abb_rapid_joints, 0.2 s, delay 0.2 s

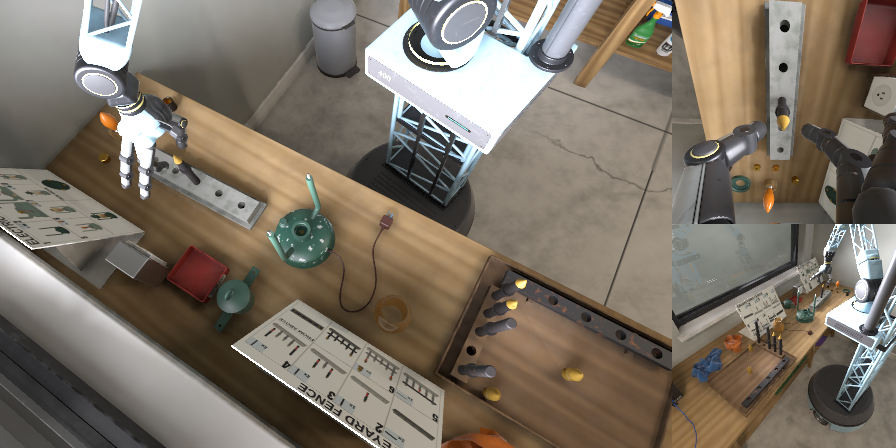R joints 30 39 -5 102 7 38 -52, 628 -366 198, 3 1 -100, 97 22 3, 46, tips 0 -36 176, 30 124 157, 0 34 178, -30 124 157. Torso joints 605. Base. Camera 681 312 974, -22 -28 -93, -68 73 -6
MoveAbsJ [29.7,38.9,-4.9,102.4,7.2,37.6,-52.0], vmax, fine, tool0;
g_MoveTo 46.5;
Set_thumb [0.0,-36.0,175.6];
Set_index [30.3,124.3,156.8];
Set_middle [0.0,33.7,178.2];
Set_ring [-30.3,124.2,157.2];
Set_torso [605.0];
Set_base [0.0,0.0,0.0];

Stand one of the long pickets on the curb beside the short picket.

MoveAbsJ [29.5,38.2,-5.0,102.1,7.1,38.8,-51.8], vmax, fine, tool0;
g_MoveTo 46.3;
Set_thumb [0.0,-35.7,175.6];
Set_index [30.3,124.0,157.2];
Set_middle [0.0,34.0,178.1];
Set_ring [-30.3,123.7,157.8];
